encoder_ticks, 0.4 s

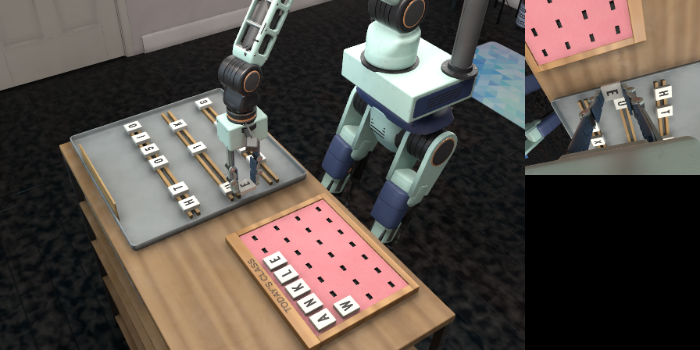R joints -5 38 6 105 -6 37 -76, 511 77 83, 0 0 -100, 100 0 0, 41. Torso joints 406. Base. Camera 976 943 957, -38 -65 -66, -85 52 -1
1994,2486,2113,3240,1978,2470,1187,41,406,0,0,2048

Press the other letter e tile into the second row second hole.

1854,2510,2100,3185,1997,2498,1299,30,406,0,0,2048
